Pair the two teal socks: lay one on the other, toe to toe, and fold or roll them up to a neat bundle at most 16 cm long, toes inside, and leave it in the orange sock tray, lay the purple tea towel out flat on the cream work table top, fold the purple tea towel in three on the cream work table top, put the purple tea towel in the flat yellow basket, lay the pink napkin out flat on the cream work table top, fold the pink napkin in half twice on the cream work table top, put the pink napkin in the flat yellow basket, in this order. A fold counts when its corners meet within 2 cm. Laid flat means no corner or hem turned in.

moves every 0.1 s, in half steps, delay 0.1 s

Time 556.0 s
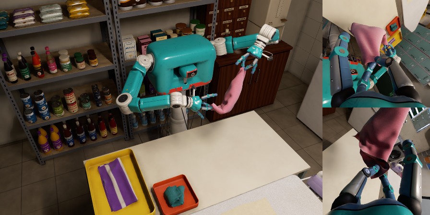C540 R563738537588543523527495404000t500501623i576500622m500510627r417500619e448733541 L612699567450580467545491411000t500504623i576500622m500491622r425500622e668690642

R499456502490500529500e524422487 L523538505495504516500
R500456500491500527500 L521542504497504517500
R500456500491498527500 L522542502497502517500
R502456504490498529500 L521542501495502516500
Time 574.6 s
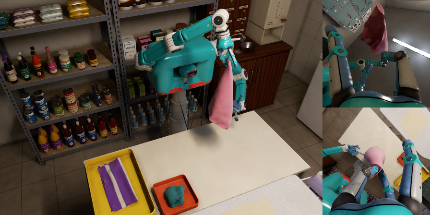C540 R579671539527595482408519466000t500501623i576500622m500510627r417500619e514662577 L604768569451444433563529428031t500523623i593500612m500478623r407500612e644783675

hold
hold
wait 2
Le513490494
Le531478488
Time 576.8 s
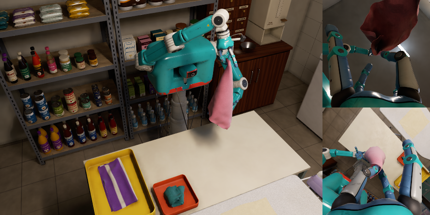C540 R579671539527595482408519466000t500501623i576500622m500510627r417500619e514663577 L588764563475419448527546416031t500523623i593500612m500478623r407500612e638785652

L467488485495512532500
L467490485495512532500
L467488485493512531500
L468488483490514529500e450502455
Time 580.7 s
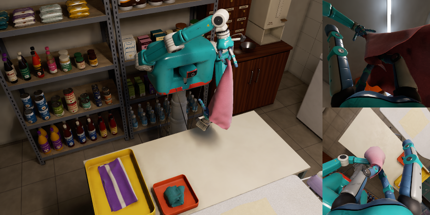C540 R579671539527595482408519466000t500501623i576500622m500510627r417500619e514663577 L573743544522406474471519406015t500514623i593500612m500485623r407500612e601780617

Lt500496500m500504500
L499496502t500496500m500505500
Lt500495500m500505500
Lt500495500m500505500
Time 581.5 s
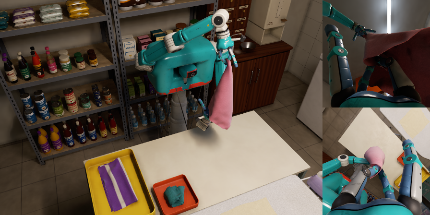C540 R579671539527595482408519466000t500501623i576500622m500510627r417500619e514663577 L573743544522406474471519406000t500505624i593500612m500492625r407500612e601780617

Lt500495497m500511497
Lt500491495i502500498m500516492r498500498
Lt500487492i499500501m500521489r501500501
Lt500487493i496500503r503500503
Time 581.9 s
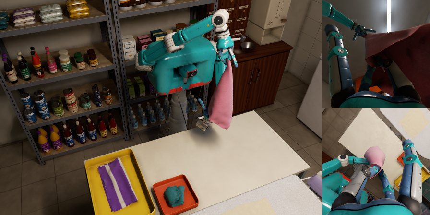C540 R579671539527595482408519466000t500501623i576500622m500510627r417500619e514663577 L573743544522406474471519406000t500504625i592500612m500494627r408500612e601780617

Li495500503r504500503
Li496500503r505500503
Li494500504r504500503
Li494500504r505500503
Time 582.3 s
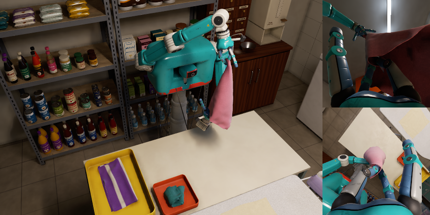C540 R579671539527595482408519466000t500501623i576500622m500510627r417500619e514663577 L573743544522406474471519406000t500502624i587500616m500494627r413500616e601780617

Li496500502r505500503
Li497500501r503500502
Li497500501r503500502
Li496500502
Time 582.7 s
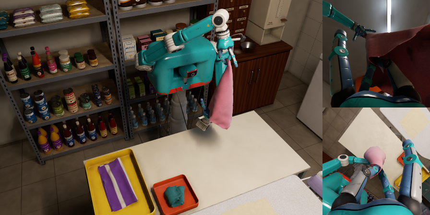C540 R579671539527595482408519466000t500501623i576500622m500510627r417500619e514663577 L573743544522406474471519406000t500502624i581500619m500494627r417500619e601780617

Li495500503r501500500
hold
hold
Li499500500r502500501
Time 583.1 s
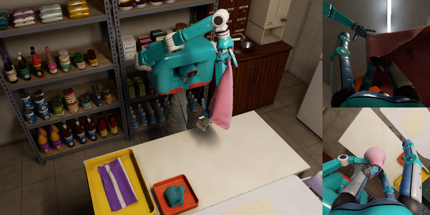C540 R579671539527595482408519466000t500501623i576500622m500510627r417500619e514663577 L573743544522406474471519406000t500502624i576500622m500494627r419500620e601780617

Lr504500502
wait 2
R497498498501502498500 L499496506501498498500r502500501
R494502494502504497500 L497494512502496497500i499500500
R493506489504504493500 L499492518504496493500
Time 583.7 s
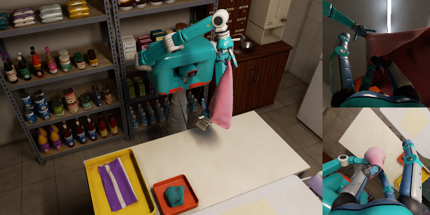C540 R579671539527595482408520467000t500501623i576500622m500510627r417500619e514662576 L573743545522406474472520406000t500502624i576500622m500494627r423500622e601780617

R491508488505504491500 L499490521505494491500
R490510485505506491500 L500490523505494491500
R488510486505506491500 L502492524506494490500
R488510486508506491500 L504492524506494490500
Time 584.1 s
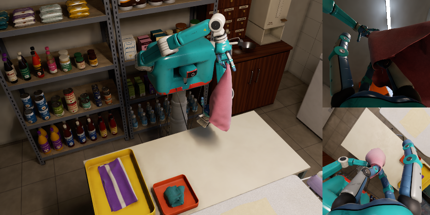C540 R578674535532594484408527472000t500501623i576500622m500510627r417500619e506663569 L573742549517406471477525406000t500502624i575500622m500494627r424500622e606783621

R487510487508506491500 L505490522507494492500
R488512488505506491500 L505488519507494492500
R485512491505506491500 L507490516506492490500
R485512493506506490500 L509490512507490485500
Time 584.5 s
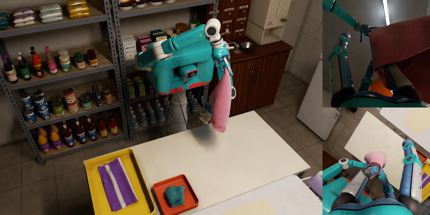C540 R575677532537592487409534477000t500501623i576500622m500510627r417500619e498665562 L574741553512407466484532407000t500502624i575500622m500494627r424500622e611786627

R484514495508506491500 L511490509507490481500
R483516497509506489500 L515488507506488475500e549494516
R483516497509506489500 L516488508507486469500
R482516496509506489500 L516488508508484467500
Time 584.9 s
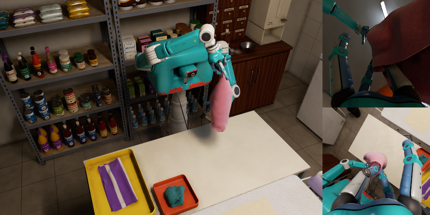C540 R572681531544589491411542484000t500501623i576500622m500510627r417500619e489668555 L576739554501407462497538407000t500502624i575500622m500494627r424500622e619786631

R483516497507506488500 L518486509508484467500
R480518497507506488500e453514481 L520486510508484467500
R480518497509506489500t500508495 L520486510506484466500
R482516496509506489500 L522486511506484466500
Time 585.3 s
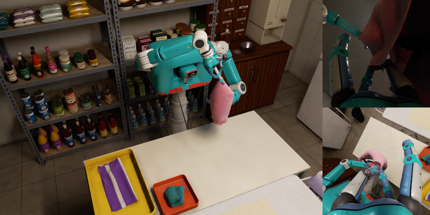C540 R568685530551586494414550491000t500501623i576500622m500510627r417500619e480672550 L580737556483412455519542411000t500502624i575500622m500494627r424500622e631784637

R483516494509506489500 L522486511508484467500e553478532
R483518494509506489500 L521488512508484467500
R482520496507506488500e457512490 L522488514508484467500
R483520497507506488500e453498500 L523486512508484467500
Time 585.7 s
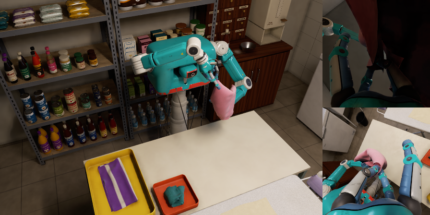C540 R565690528558582497418558498000t500501623i576500622m500510627r417500619e471676547 L584735557468421447539539417000t500502624i575500622m500494627r424500622e642780643

R482520499507506488500e454488507 L523486512508484467500
R482520499509506489500e455490508 L523486512508484467500
R482520496509508489500e459498506 L523486512508484467500
R484520495509508489500e465502504 L523486509507484469500
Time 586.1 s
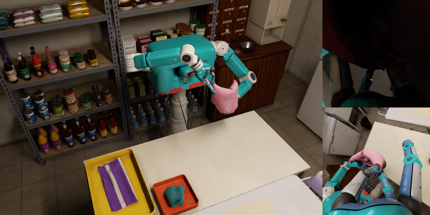C540 R561695527565576498424565506000t500501623i576500622m500510627r417500619e461675548 L589733559457434438558532425000t500502624i575500622m500494628r424500622e651774652

R486520496507506488500e466504505 L521486508507486469500
R486520496507506488500 L518484509507488469500
R485520498507506488500e468506502 L517484510509490470500
R485518498507506488500 L519484507511496474500
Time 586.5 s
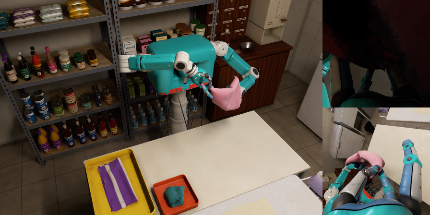C540 R558701526572570499431571514000t500501623i576500622m500510627r417500619e452676549 L594731561449451429573520434000t500502624i575500622m500494628r424500622e658769660

R487516499507506488500 L520484505512502480500
R488520500507504488500e473512502 L520484503511504481500
R490520501507504488500 L519484500511504481500
R489518503506506487500 L519486500512504480500
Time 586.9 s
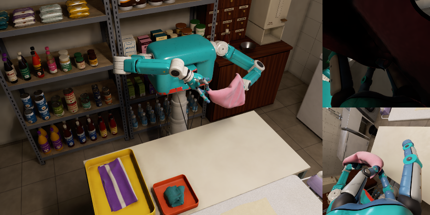C540 R556705526577564500438576520000t500501623i576500622m500510627r417500619e447678549 L598729561442464427574515434000t500502624i575500622m500494628r424500622e665759662

R488518504506506487500e474510505 L520486498512504479500
R486518503507506488500 L519484495512504480500
R488520504507506488500 L519484495514504481500
R487520506507504488500 L520486494514504481500
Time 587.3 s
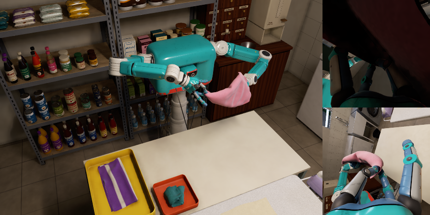C540 R554710526583556499446580527000t500501623i576500622m500510627r417500619e441680550 L602727560435481426574510433000t500502624i575500622m500494628r424500622e673739662

R486518508506504487500 L521486492511504481500
R487518506506506487500 L521486492511504481500
R487520506507506488500 L521486492512504479500
R489520507507504488500 L521484492512504479500
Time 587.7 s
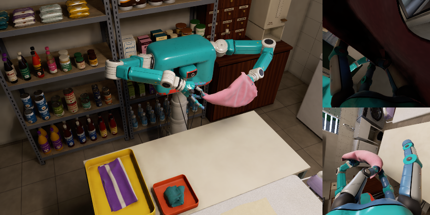C540 R551715527588547498456583533000t500501623i576500622m500510627r417500619e435686550 L607725558431499427573505431000t500502624i575500622m500494628r424500622e675712661

R489520507506506487500e481510505 L521484489512504479500
R489520510506506490500 L521486489512504479500
R491516511506504490500 L520486491513504482500
R493514508505504491500 L516488493510502487500
